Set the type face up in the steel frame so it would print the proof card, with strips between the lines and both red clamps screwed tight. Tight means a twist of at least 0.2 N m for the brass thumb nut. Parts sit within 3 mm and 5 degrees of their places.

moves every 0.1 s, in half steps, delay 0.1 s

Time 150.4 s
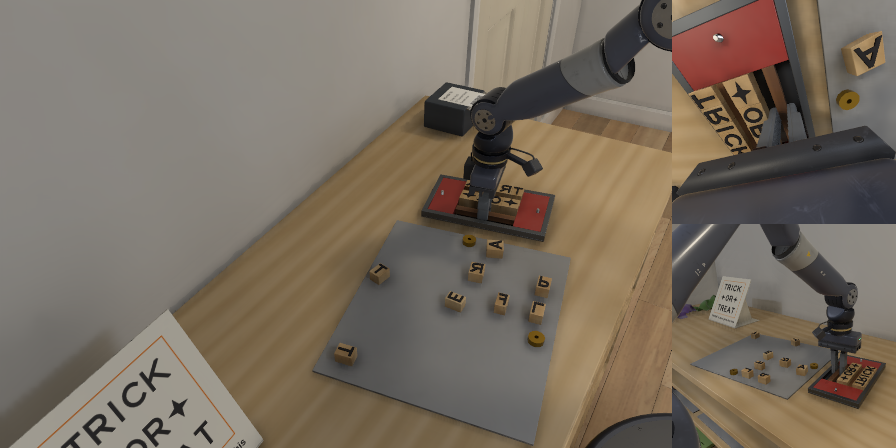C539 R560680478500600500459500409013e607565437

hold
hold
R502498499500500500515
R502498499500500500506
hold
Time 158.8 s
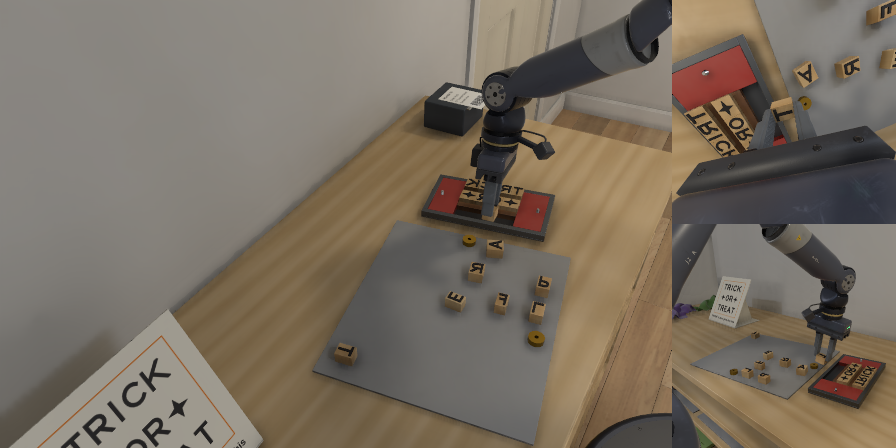C539 R563668469492598483457481412029e615555435

R535512515498494501500
R517510506
R505504502500500500500
hold
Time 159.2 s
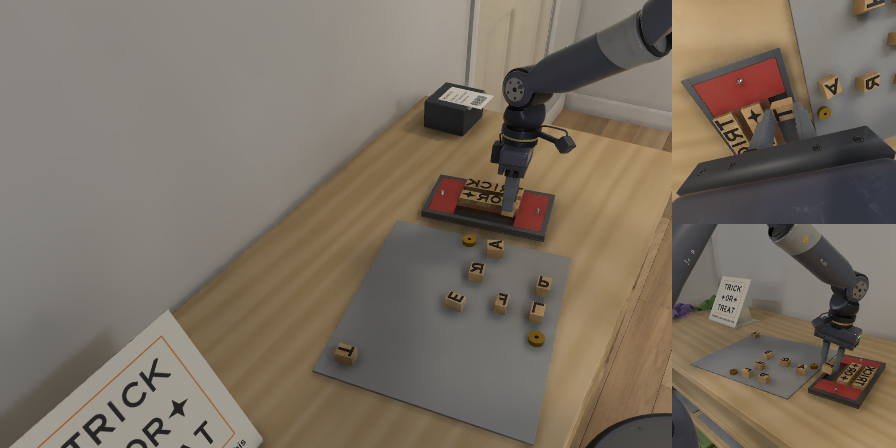C539 R570670472492598481460480410029e617556437

hold
R500508500
R500516500
R500520500
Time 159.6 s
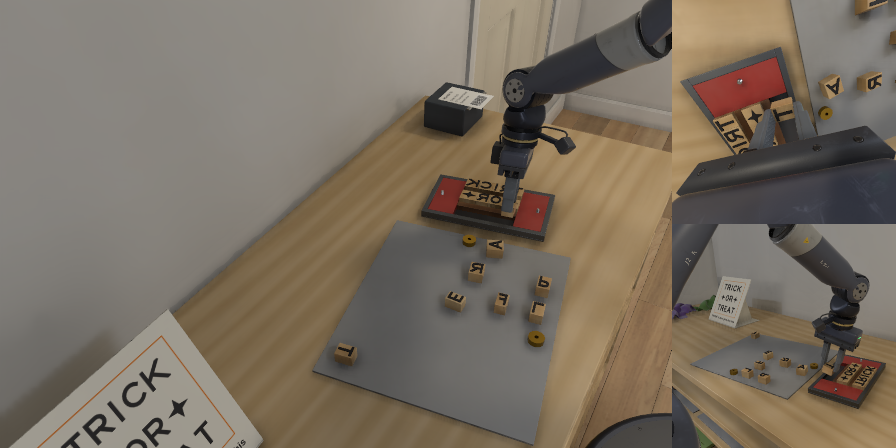C539 R570671472492598481460479411029e617556438

R502518499
R503512501
R504502505500500500500
R504498505
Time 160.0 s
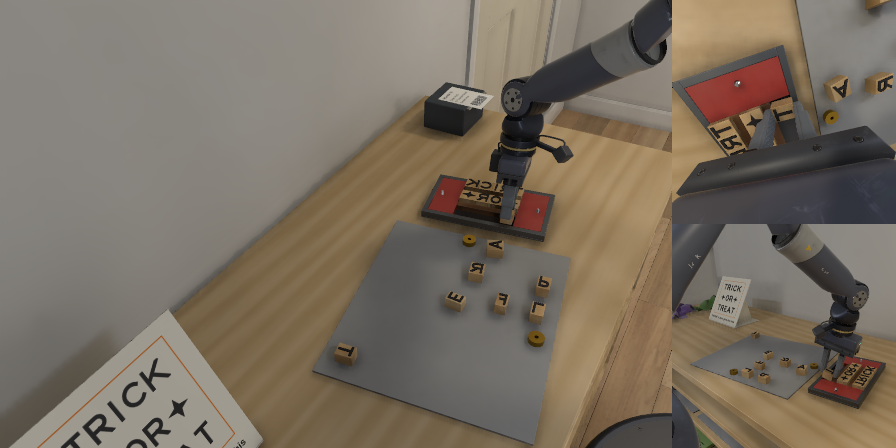C539 R569675472492598481460479411029e616559439

R503498503502500499500
R503502501512500493500
R502506499524500489500
R501508497526500488500
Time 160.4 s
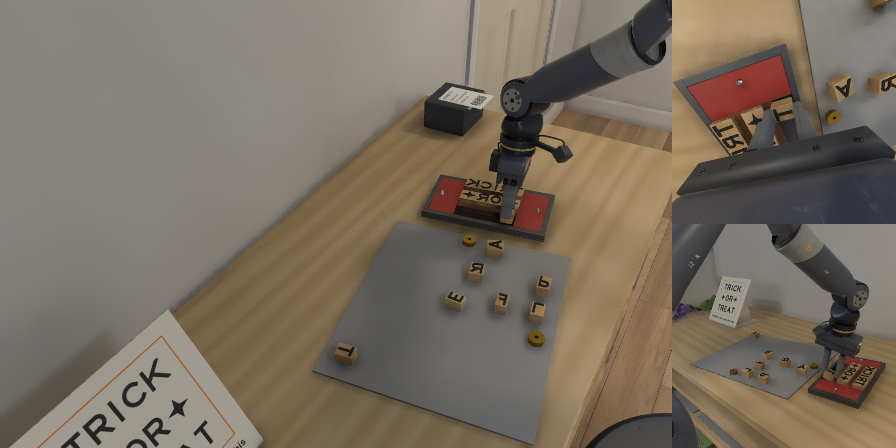C539 R570676473494599484460483410029e615558438

R500510496522500492500
R505508496513500495500
R509506495
R507502497
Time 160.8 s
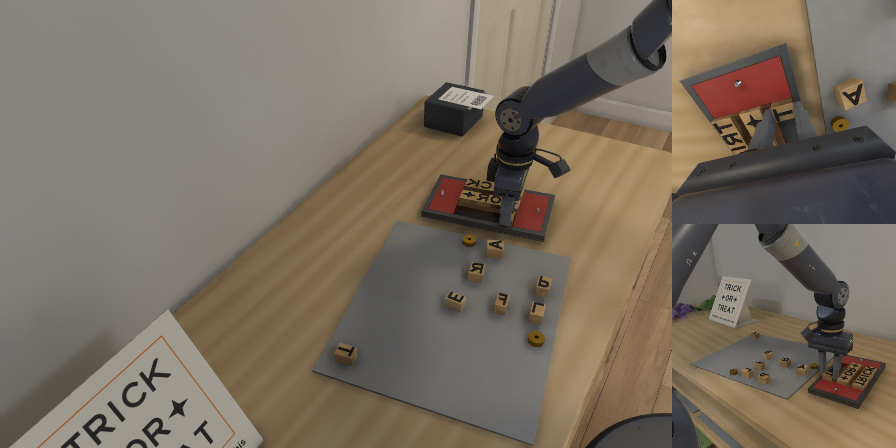C539 R570678472500600500459500409029e612557434

hold
hold
R504498499499500498515
R504498499499500498506
hold
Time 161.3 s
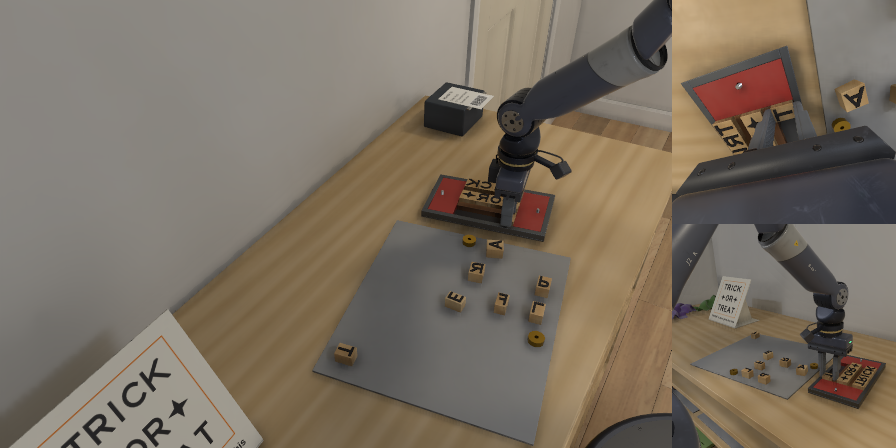C539 R570678472501600500459500409037e612557434

hold
R502490499
R502474499
R493462486
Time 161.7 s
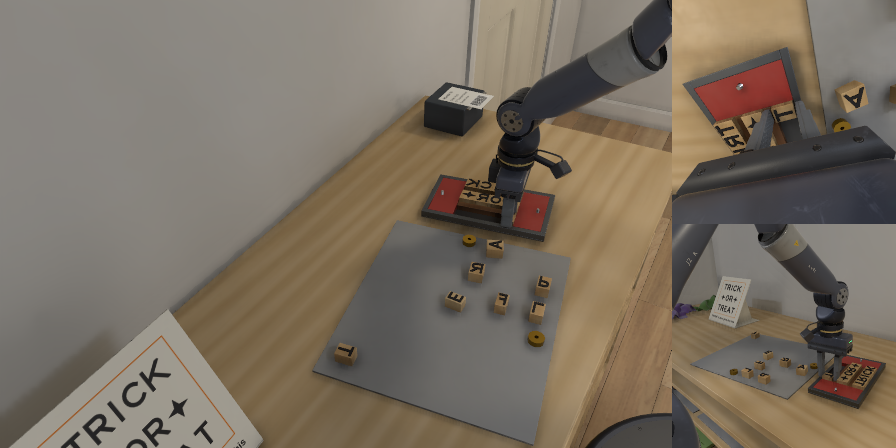C539 R570677472501600500459500409035e613557433

R477460462501498502500
R464470439501496502505
R456486422500496500500
R451496416500496500500
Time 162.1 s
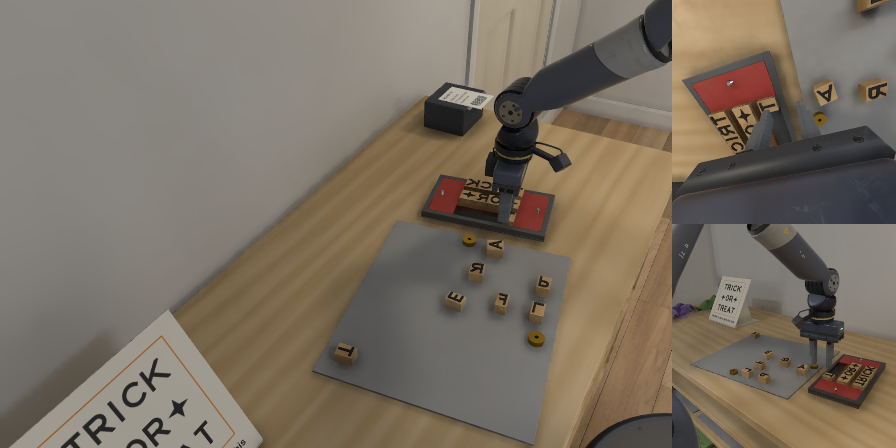C539 R566670464500600500461500408040e613552427

R450500416
R451500420498496501500
R456502427498496501500
R465506440
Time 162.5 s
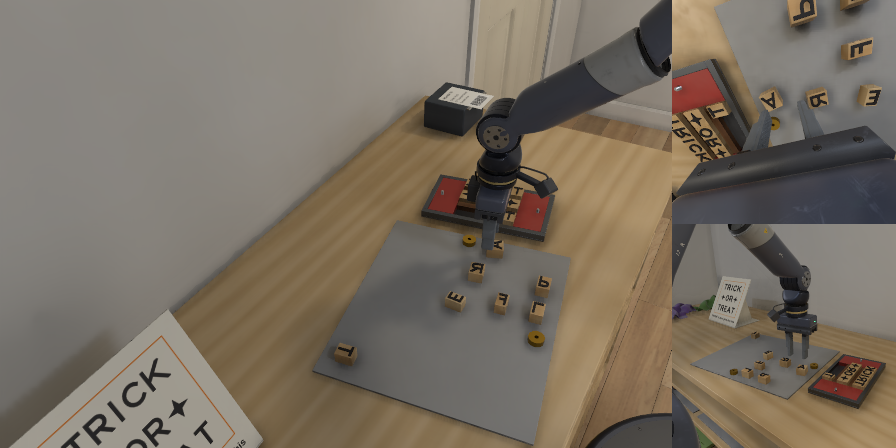C539 R554670446501600500463500407040e607552418

R477510462501498502500
R489510481
R498506494
R502504499
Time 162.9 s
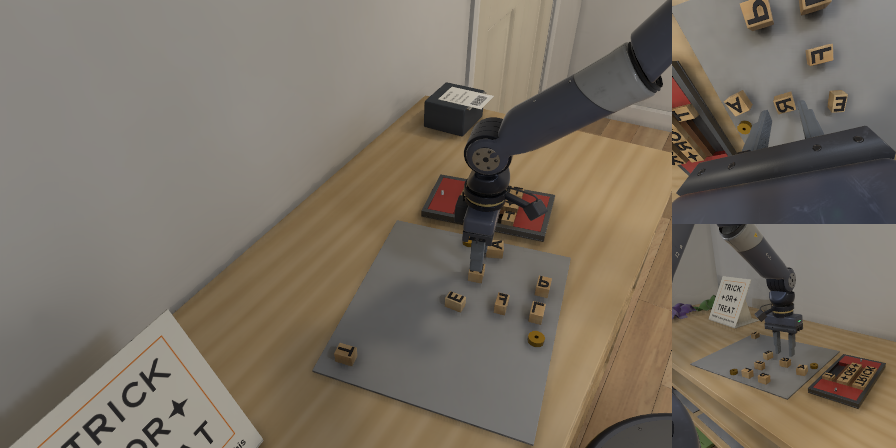C539 R548672436500600501465501406040e604553413

hold
hold
hold
R503508501
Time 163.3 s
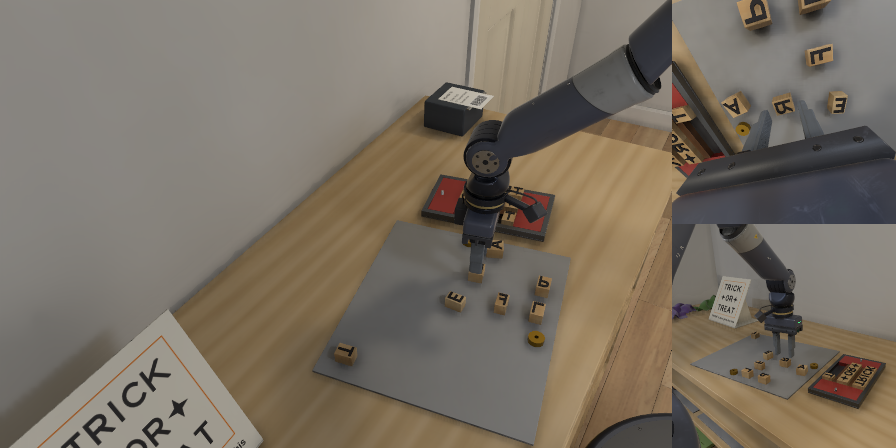C539 R548673436500600500465500406040e603553413

R503518501
R503524501500498500500
R503520501
R503514501
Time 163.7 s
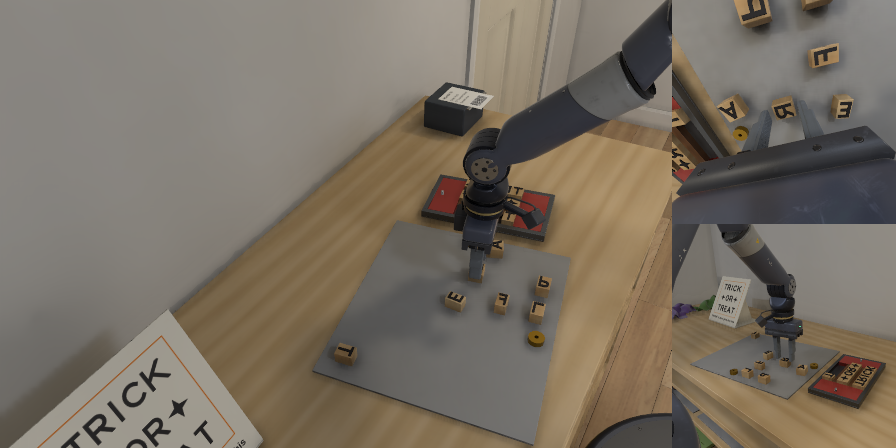C539 R549677436500600500465500406040e601556414

hold
R500500500
R500498500500500500480
hold
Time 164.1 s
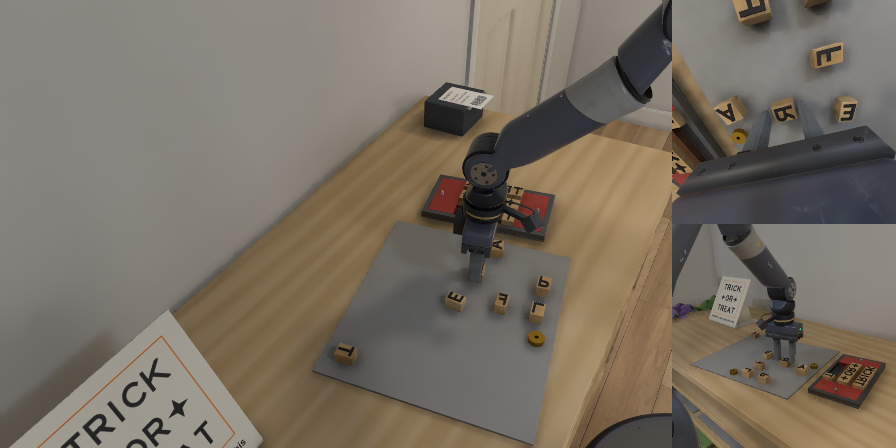C539 R548678437500600500465500406035e601557414

hold
hold
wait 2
R503480501
R504460505
